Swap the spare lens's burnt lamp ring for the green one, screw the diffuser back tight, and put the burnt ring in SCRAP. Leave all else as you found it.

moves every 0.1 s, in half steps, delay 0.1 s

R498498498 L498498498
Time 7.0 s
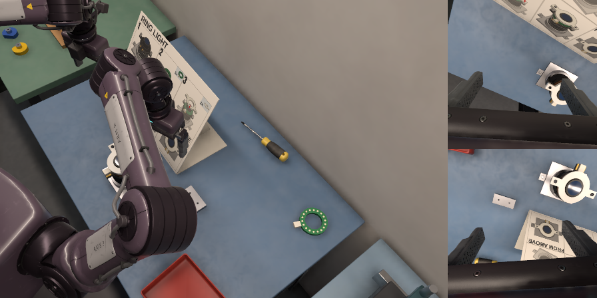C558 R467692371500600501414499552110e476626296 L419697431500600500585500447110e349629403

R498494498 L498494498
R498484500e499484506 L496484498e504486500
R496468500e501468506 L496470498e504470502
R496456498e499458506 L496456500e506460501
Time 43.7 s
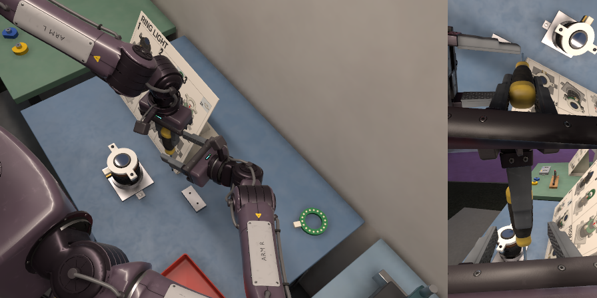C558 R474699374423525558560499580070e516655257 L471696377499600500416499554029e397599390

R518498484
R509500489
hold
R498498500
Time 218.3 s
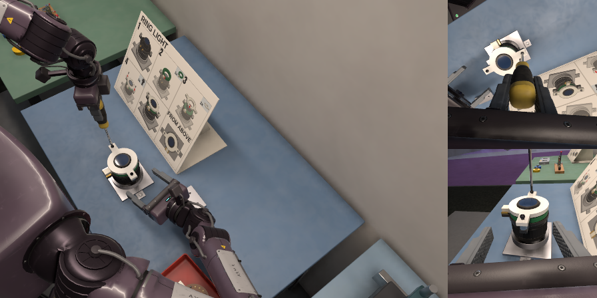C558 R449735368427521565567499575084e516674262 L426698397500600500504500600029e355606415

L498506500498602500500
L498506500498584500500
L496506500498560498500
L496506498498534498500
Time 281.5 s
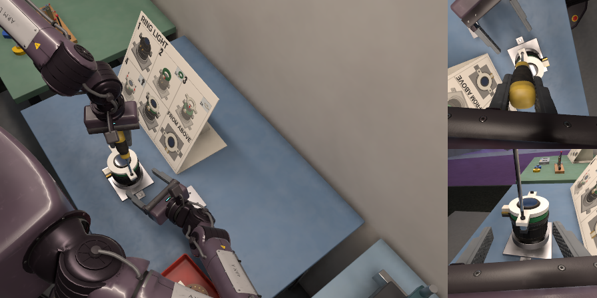C558 R449735368427521565567499575084e516674262 L442698375500600501401500487029e381608414

L494510501500558500500
L494510501500576498500
L494510501500584500500e495490491
L496510500500584500500e497486488
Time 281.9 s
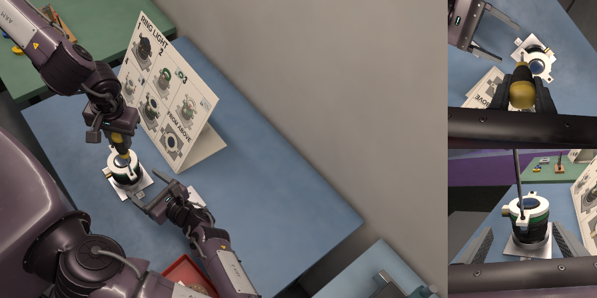C558 R449735368427521565567499575084e516674262 L442698375501600500406500534029e380607413

L496510500500584500500e499488490
L496510500500584500500e501490490
L496510502500584500500e499492492
L496510502500582500500e499494492
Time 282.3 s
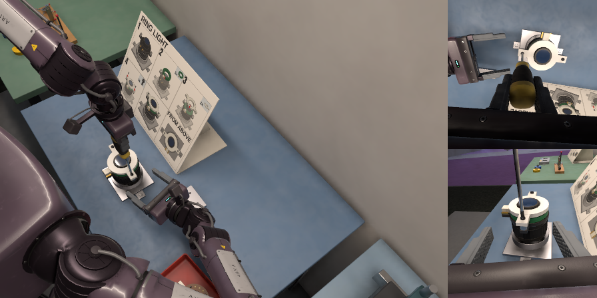C558 R449735368427521565567499575084e516674263 L442698375500600500450500587029e378603410

L496510502500566500500e501494492
L496510502500548500500
L496510502500528500500
hold
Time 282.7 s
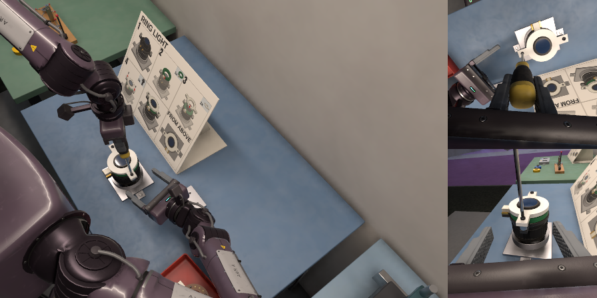C558 R449735368427521565567499575084e516674262 L442698375500600500484500599029e378602408

hold
L496510502500518500500
L496510502500534500500
L496510502500540500500
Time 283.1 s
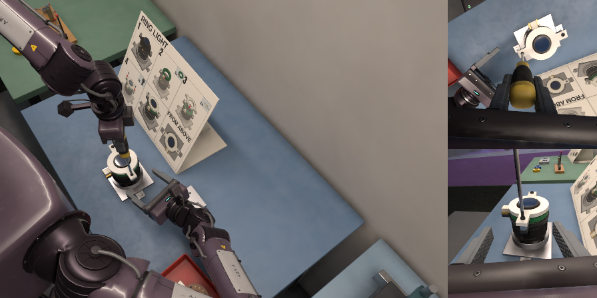C558 R449735368427521565567499575084e516674262 L442698375500600500498500600029e377601408

L496510500500542498500
L496510500500542498500
L498510500500542500500e503494490
L498510500500542500500e503492490
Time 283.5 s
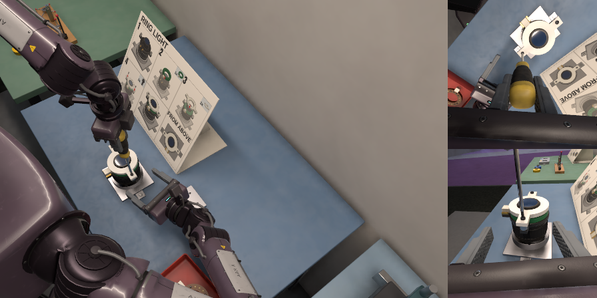C558 R449735368427521565567499575084e516674262 L442698375500600500524500597029e377600407

L496510500500538500500
L496510500500524498500
hold
L496510502500504498500
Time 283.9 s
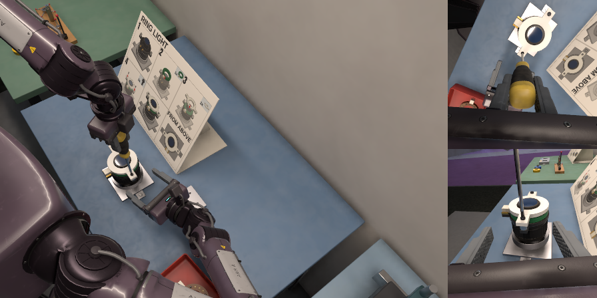C558 R449735368427521565567499575084e516674263 L442698375500600500544500590029e377599405

hold
L496510500500506500500
L496508500500518500500
L496508500500534500500
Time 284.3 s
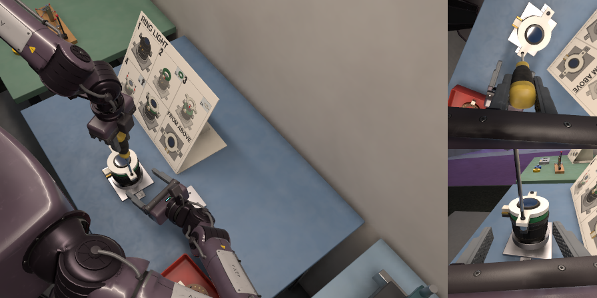C558 R449735368427521565567499575084e516674263 L442698375500600500547500588029e377599405

L496508500500542500500
L496510500500542498500
L494510499500542498500
L496508500500544500500
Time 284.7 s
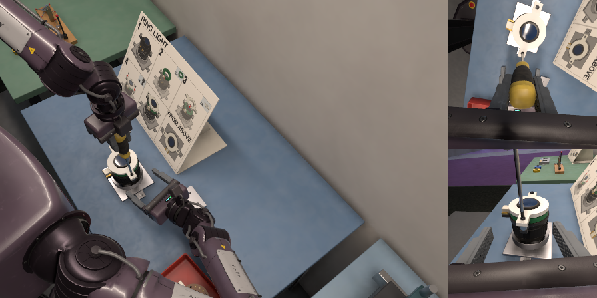C558 R449735368427521565567499575084e516674262 L442698374500600500572500569029e376597403

L496508502500544500500e501494490
L496510502500542500500e501494490
L496510500500528500500
hold
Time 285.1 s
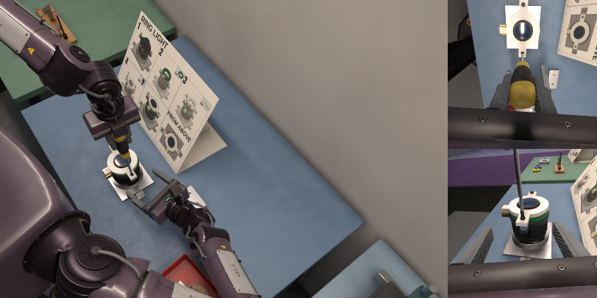C558 R449735368427521565567499575084e516674262 L442698374500600500587500549029e376596401

hold
L496510502500520500500
L496510502500532500500
L496510500500526498500
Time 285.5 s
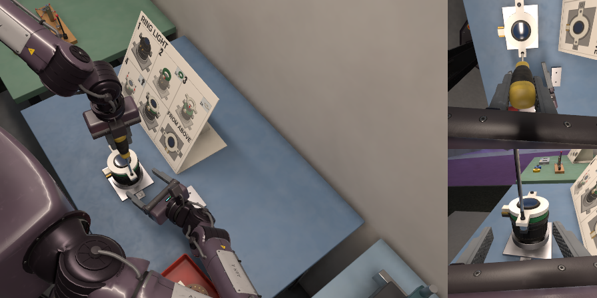C558 R449735368427521565567499575084e516674262 L442698374500600500591501542029e376596401

hold
hold
hold
L496510502500520500500
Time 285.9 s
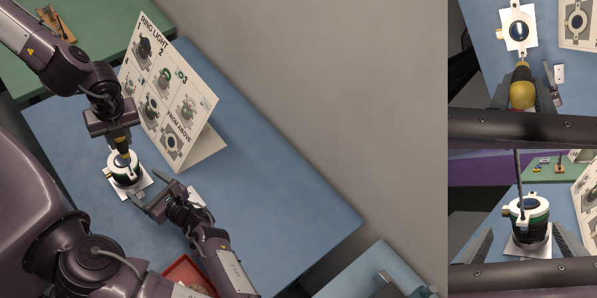C558 R449735368427521565567499575084e516674262 L442698374500600500593500536029e376596401

L498510502500532500500
L496510500500526500500
L496510500
hold
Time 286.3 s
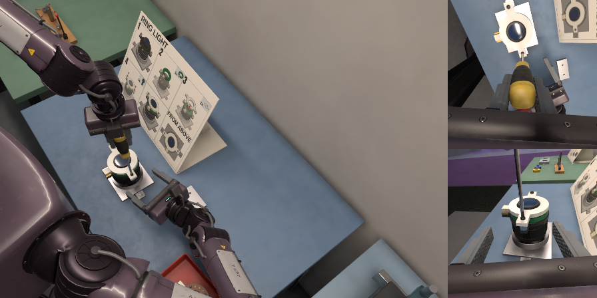C558 R449735368427521565567499575084e516674262 L442698374499600500597501523029e376595400

hold
R502498498 L496504502500502498500
R507496495 L494498501500500498500
R513494491 L496492502500498498500
R515494488 L496484500500496500500
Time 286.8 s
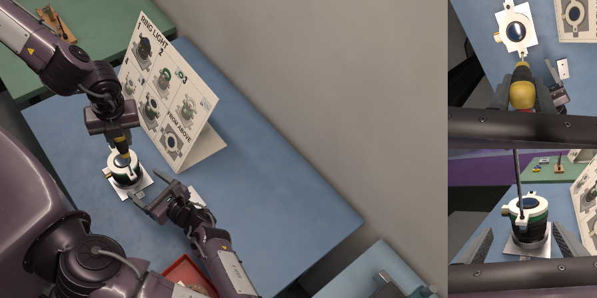C558 R450735368427521565567499574084e516674262 L442698375500600499597500523029e375595400

R518494486 L496478500502492500500
R518494484 L496480498502486500500
R522492486 L498488500500482500500
R523490488 L498496502500482500500
